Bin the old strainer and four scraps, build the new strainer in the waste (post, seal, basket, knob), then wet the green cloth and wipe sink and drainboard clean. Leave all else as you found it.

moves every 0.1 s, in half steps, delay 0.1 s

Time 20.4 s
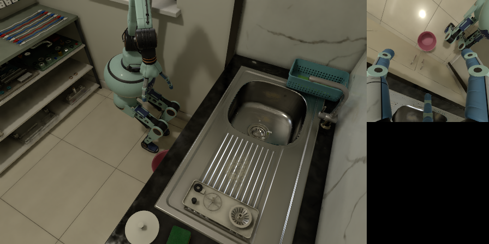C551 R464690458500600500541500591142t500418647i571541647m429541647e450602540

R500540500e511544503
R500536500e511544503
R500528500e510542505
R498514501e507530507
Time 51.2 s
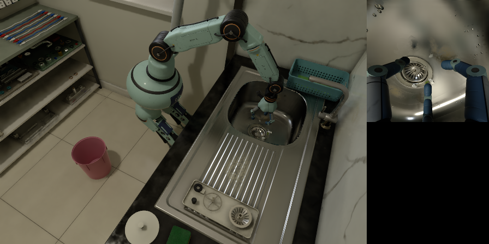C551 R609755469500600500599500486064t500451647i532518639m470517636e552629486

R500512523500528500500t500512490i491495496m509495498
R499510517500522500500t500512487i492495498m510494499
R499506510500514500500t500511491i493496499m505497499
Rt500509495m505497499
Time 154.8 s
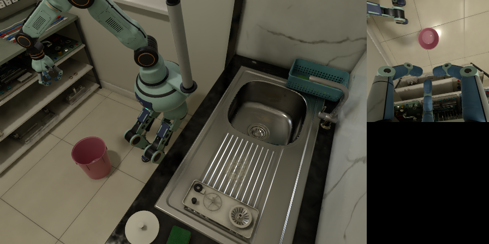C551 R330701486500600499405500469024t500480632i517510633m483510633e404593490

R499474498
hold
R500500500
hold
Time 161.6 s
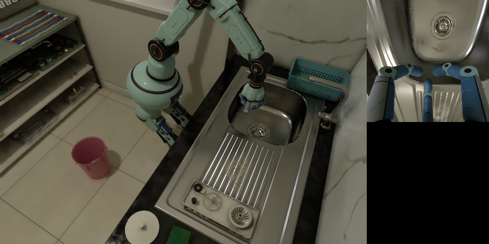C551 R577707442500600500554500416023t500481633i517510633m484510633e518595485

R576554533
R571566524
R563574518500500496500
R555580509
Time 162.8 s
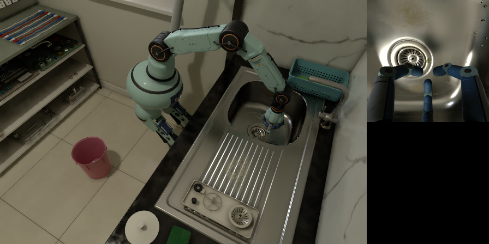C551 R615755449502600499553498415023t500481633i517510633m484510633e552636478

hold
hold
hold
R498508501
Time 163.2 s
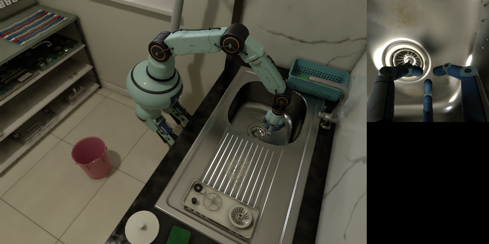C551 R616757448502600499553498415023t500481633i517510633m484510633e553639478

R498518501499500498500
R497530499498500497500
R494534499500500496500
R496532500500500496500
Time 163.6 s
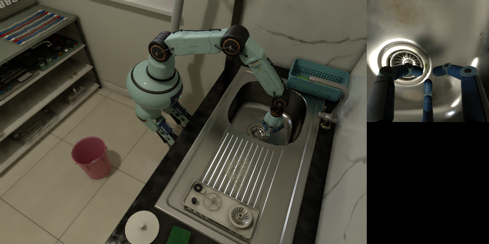C551 R615762448504600498553496415023t500481633i517510633m484510633e554641477

R497526499
R500520500499500498500
R502514499
R501512502
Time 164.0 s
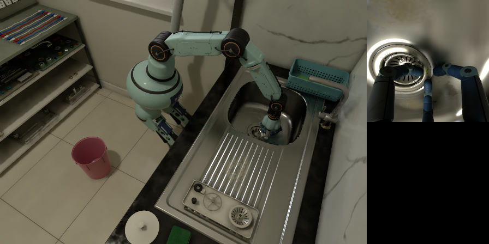C551 R615767448506600498553495415023t500481633i517510633m484510633e555644477

R501510502
R500508500
R500510500i500500501
hold
hold
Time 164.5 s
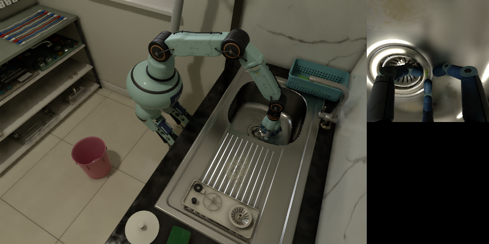C551 R615768448506600497553494416021t500481632i516509632m484509632e555645476

R497508502t500504500i497498501m503498501
hold
R497508502t500504500i497498501m503498501
Rt500504500i497498501m503498501
Rt500504500i497498501m503498501
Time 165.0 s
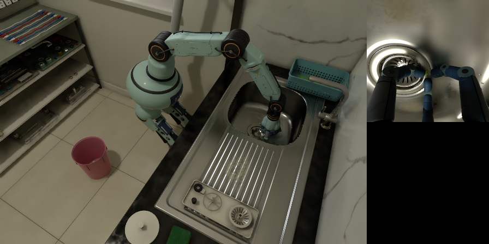C551 R615768448506600497553494415013t500486632i513507632m487507632e555645477

Rt500504500i497498501m503498501
Rt500504501i497498501m503498501
Rt500499501i501500501m499500501
Rt500501498i498499498m502499498
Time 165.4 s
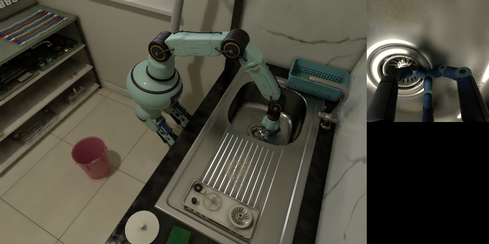C551 R615768448506600497553494416007t500489633i510506633m490506633e555645477

Rt500503497i495497496m505497496
Rt500504497
hold
Ri495496497
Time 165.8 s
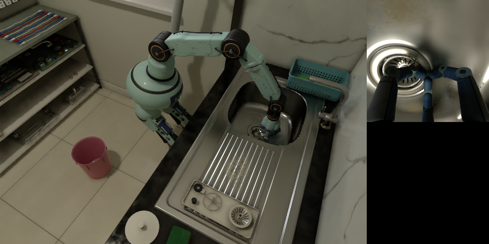C551 R615768448506600497553495416006t500489632i510506631m492505631e555645477

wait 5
Ri496495497
hold
hold
hold
hold
R498498501
R498490501
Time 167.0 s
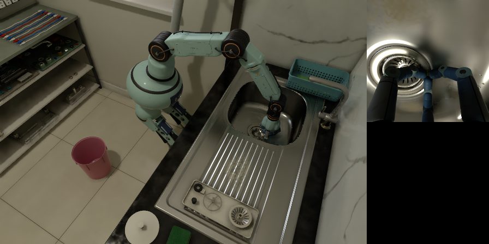C551 R615768448506600498553495416005t500489632i510506631m492505631e555645477

R500484500i497495497m501499500
R500482500t500503498i498495498m499500501
R500482500
R500482500
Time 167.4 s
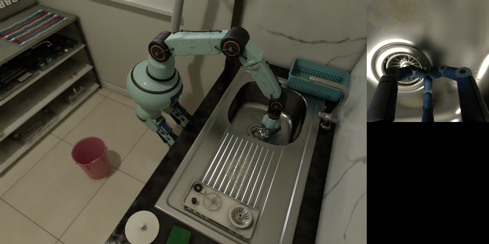C551 R615765449506600498553495415005t500489632i510506632m492504631e554642477

R500482500i497496497m502499498
R502482499
R500482500
R498484501m501500500
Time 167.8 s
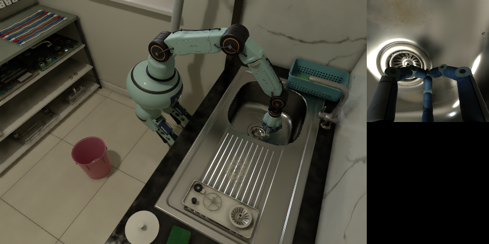C551 R615761448506600497553495416005t500489632i511505632m493504630e553640477

hold
R500498500i496496497
hold
Rm501499499
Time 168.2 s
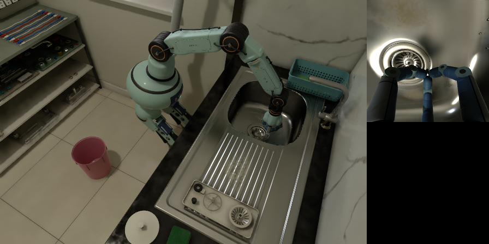C551 R615759449506600498553495415005t500489632i511505632m493504631e553638478

R499496498i495496496
R493476497
R484450493501502502500t500504498
R476424491502502503500
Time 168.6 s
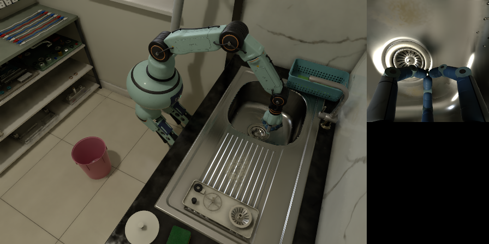C551 R613756448506600498553495415005t500489632i511505632m493504631e552636478

R472408489502502503500m502499498
R469400488500502504500t500504497i494495495
R465400489501502506500
R459402490503504505500
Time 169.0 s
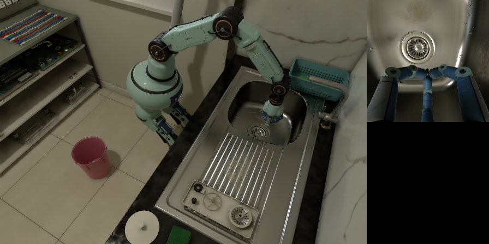C551 R607735446503600498552497415005t500489632i511505632m493504630e545622479

R447404490502504503500
R432416488500504504500
R422430487501506506500
R410446487502508503500
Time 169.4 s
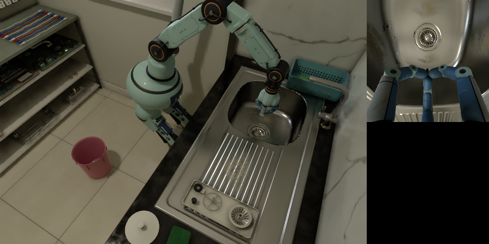C551 R594716443501600499549499413005t500489632i511505632m493504630e533607482

R399462489501508502500
R393476490501508502500
R393488490501510502500
R393496490501510502500
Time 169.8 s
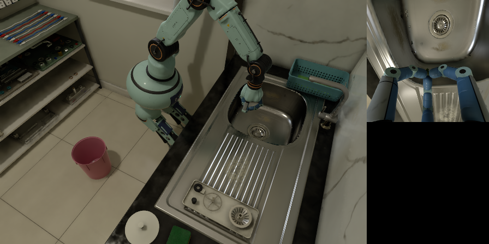C551 R572708441501600500543500410005t500489632i511505632m493504630e518595485

R393498490499508503500
R389498488499508503500
R389498488501508502500
R392500489501508502500m501500500
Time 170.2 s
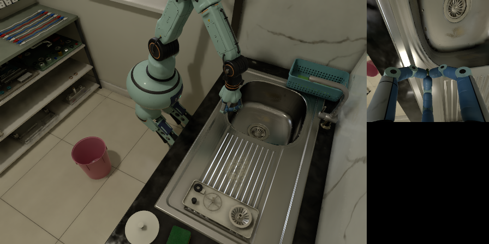C551 R548708439501600500537500407005t500489632i511505632m493504630e507588489

R392502489499508503500
R392502489499508503500
R393500486499508503500
R394500488499510503500
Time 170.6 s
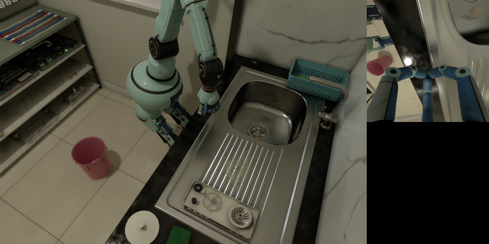C551 R524708436501600500531500405005t500489632i510505632m493504630e498584492

R393502490499510503500
R392502491499508503500
R391502494501508502500
R389510495501508502500
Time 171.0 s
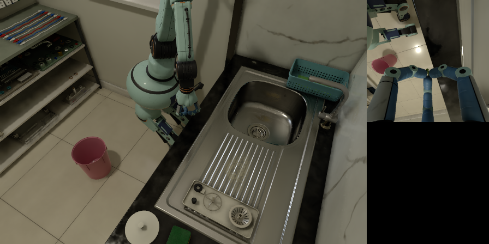C551 R500708434501600500525500403005t500489632i510505632m493504630e493583494

R391516494499508503500
R390522497499510503500
R393524502499510503500
R396530507499508503500
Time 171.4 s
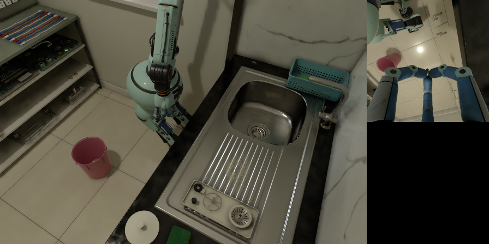C551 R476711434501600500518500402005t500489632i510505632m493504630e489583490

R406532511499508503500
R442522509
hold
hold
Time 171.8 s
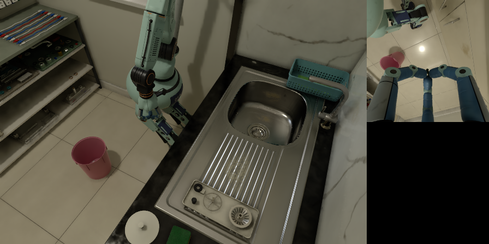C551 R460717436501600500514500401005t500489632i510505632m493504630e483584483

Ri493496495
hold
hold
R460522508500504500500
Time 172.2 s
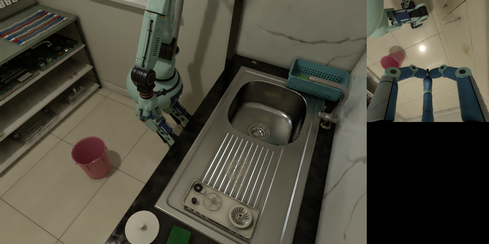C551 R460717436500600500514500401005t500489632i509506632m493504631e483585483

R421544516500508500500
R407556517500510500500
R410560518501510502500
R411560519501508502500
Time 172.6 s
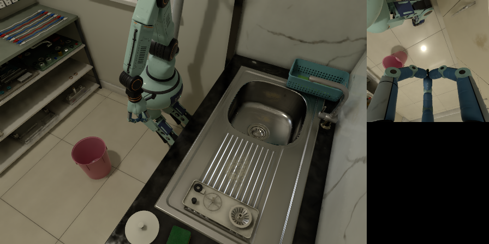C551 R444726439501600500508500400004t500489632i509507631m492504631e475588474

R410560522498508501500
R409562523498510501500i496494495
R408562526499510503500
R409558528501508502500
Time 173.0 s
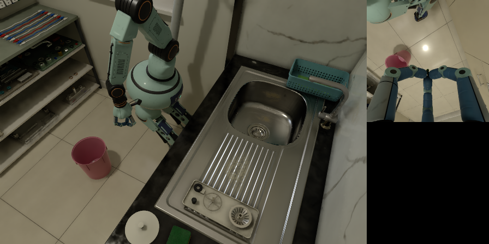C551 R424740443501600500501500400004t500489632i508506631m492504631e457596463

R409556528501508502500
R413558527499508503500
R416560528499508503500
R416562528499510503500
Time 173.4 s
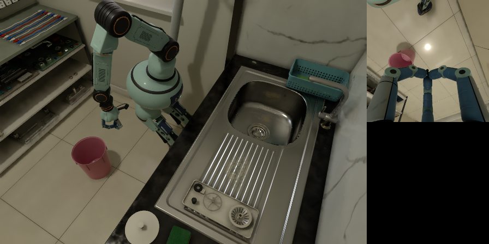C551 R405753450501600500495500400004t500489632i508506631m492504631e437607459

R416564531501510502500i497494497
R420564530501508502500
R420566530499508503500
R422566529498508501500
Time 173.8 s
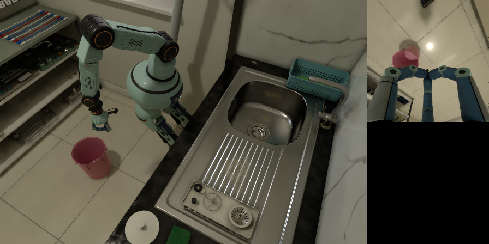C551 R387767456501600500488500401004t500489632i508506631m493504631e418621460

R422564529500508500500
R424566533501508502500
R426570536499506503500
R429572537499506503500
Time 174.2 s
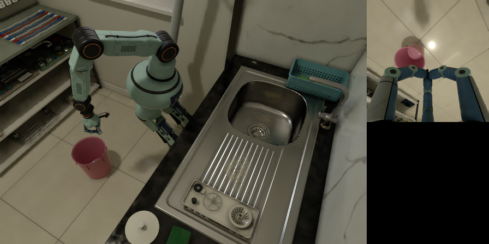C551 R370782463501600500482500402004t500489632i509506631m493504631e403636466

R430576538499508503500
R432574539499508503500
R431574540501508502500
R432572539501508502500
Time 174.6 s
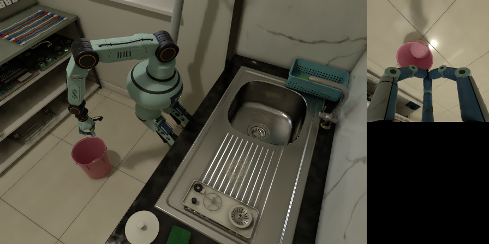C551 R354799472501600500477500403004t500489632i509506631m493504631e391654474

R434572538499506503500t500505496i498494498
R434572541499506503500
R435570542499508503500
R448556534
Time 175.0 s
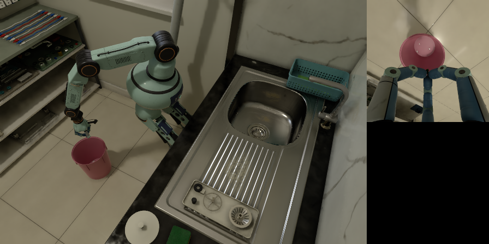C551 R340815481501600500472500404004t500489632i509506631m493504631e385675485

R465540524501504502500m502499498
R483520510
hold
R497500499
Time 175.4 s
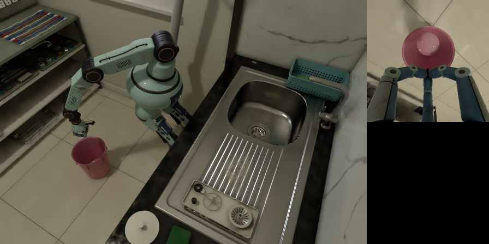C551 R333822486500600500469500405004t500489632i509505632m494504629e385690491

hold
Ri497494496m500500501
Rt500504498i497495497
Rt500501499i499498499m500499500
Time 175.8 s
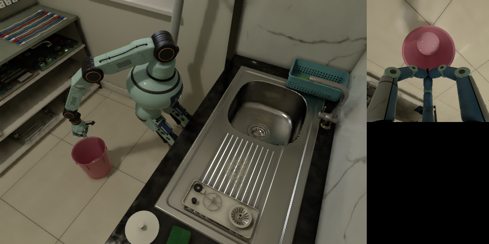C551 R333822486500600500469500405004t500489632i510505632m494504630e385690491

Rt500499500i501501500m499501499
Rt500496500i503502500m497502499
Rt500494500i505503500m495503500
Rt500490500i509505500m489506502
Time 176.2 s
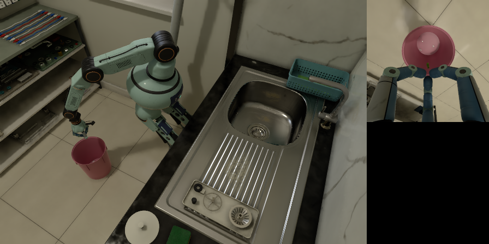C551 R333822485500600500469500405008t500487632i511506632m492505629e385690491

Rm490506503
Rt500495501
Rt500498501i503502501m496502502
hold
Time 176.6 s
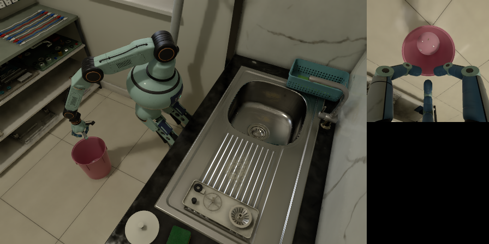C551 R333822485500600500469500405027t500478632i519511632m482511632e385690491

hold
Rm499501500
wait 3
Rt500499500
Rt500493506i506504506m494503506
Rt500480512i522513514m478512514
Rt500458515i536521515m463521515
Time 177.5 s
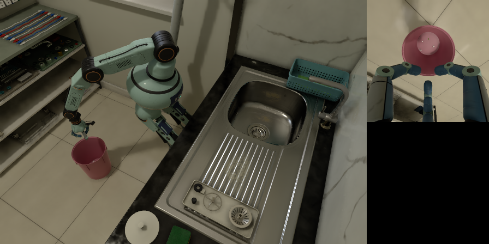C551 R333822485500600500469500405033t500475634i521512634m479512634e385690491

Rt500454508i542524507m457525507
Rt500464501i528516501m471517501
Rt500480497i517510497m483510497
hold
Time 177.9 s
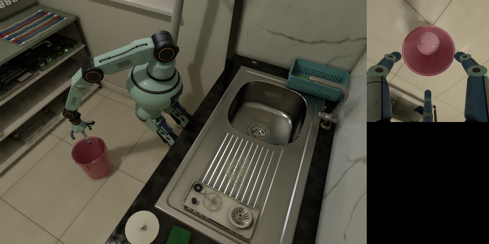C551 R333822485500600500469500405132t500427648i564537648m436537648e385690491

Rm497502499
Rt500499500
hold
R503498498t500506500i495497500m506497500
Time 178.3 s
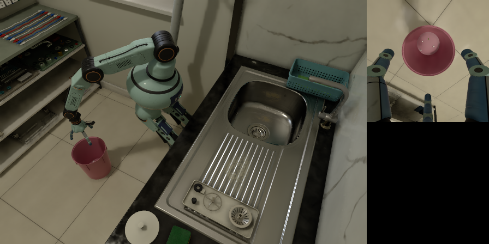C551 R333822485500600500469500405142t500418646i570541647m429541646e385690491

R516484488500496500500t500513500i490494500m511493500
R531466478500492500500t500512500i490494500m510494500
R547448469500490500500t500510500i491494500m510494500
R560434463499488498500t500506500i490494500m510494500
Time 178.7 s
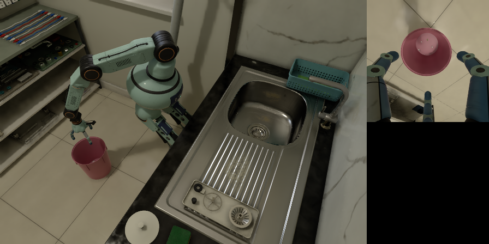C551 R337818483499600500472500404126t500429647i561536647m439535647e385683488

R568426461499488498500t500505500i490494500m510494500
R568426461499488498500t500505500i490494500m510494500
R568424458501486497500t500506500i490494500m510494500
R568424458501486497500t500508500i490494500m510494500
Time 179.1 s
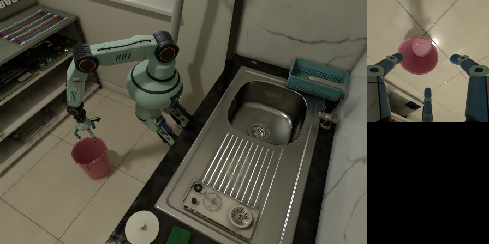C551 R351803474499600499481499402103t500437647i550529647m450529647e388661478

R568424458501486497500t500509500i490494500m510494500
R568428461501486497500t500509500i490494500m510494500
R570428462499486498500t500509500i489494500m510494500
R570430462499486498500t500508500i489494500m511494500
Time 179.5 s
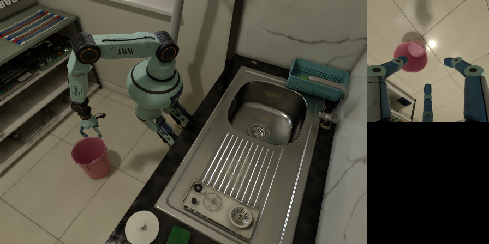C551 R366786466499600500492500400078t500447647i538522647m462522647e398642469

R575430461501486497500t500511500i489494500m511494500
R577432462501486497500t500512500i489494500m511494500
R580432465499486498500t500512500i489494500m511494500
R582434469500484500500t500513500i495497500m505497500
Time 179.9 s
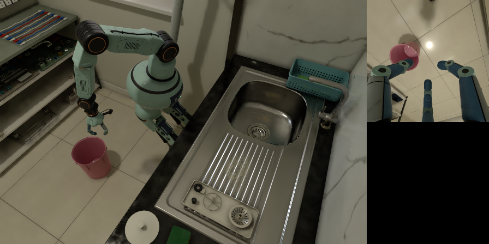C551 R382770457499600500502500400050t500460647i525515647m475515647e412626462

R586438468502484499500t500513500i495497500m505497500
R589442469501484497500t500513500
R587442473501484497500t500505498i491495497m509495497
R586440475499482498500t500504500i499499500m501499500
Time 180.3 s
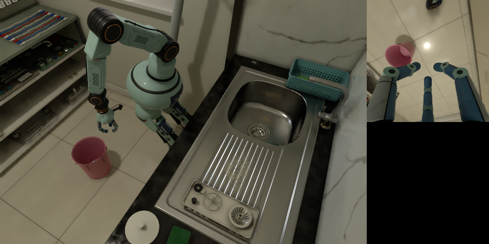C551 R401756450499600500515500401029t500476647i518511647m482511647e430612458

R586440475499482498500t500502500i501500500
R584442477501484497500
R586440475501484497500
R586440475501484497500
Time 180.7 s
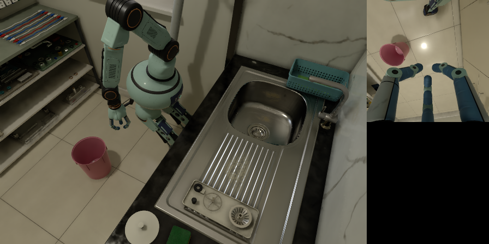C551 R420743445499600500527500404023t500480647i517509647m483509647e450600460

R586442475501484497500
R588440474499484498500
R587442477500484500500
R587444477502484499500
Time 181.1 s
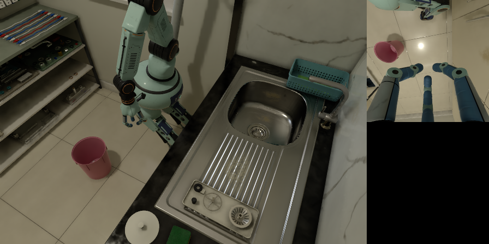C551 R440730440499600500539500408024t500480647i517510647m483510647e469590469

R591448480501482497500
R593452483499482498500
R597456485499484498500
R599462489501484497500
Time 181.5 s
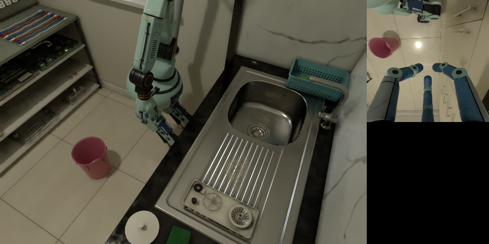C551 R460718436499600500551500414024t500480647i518510647m483510647e483585482

R602466494501482497500
R605470499501484497500
R606478505501484497500
R605486511501484497500
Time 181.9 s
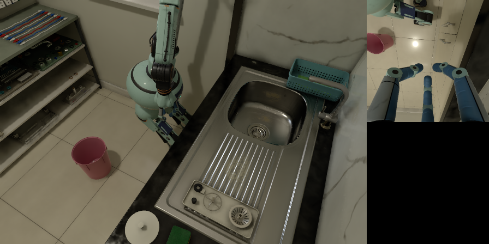C551 R482710435499600500561500421024t500480647i518510647m483510647e490582493

R607492514501484497500
R607494514501484497500
R610498515501486497500
R609500513501486497500
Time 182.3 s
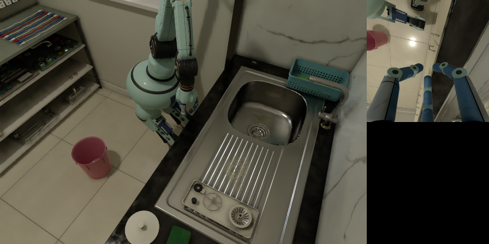C551 R506708439499600500571501429024t500480647i518510647m483510647e493582497

R609500513501484497500
R611500512501484497500
R611500512501484497500
R612500514501484497500
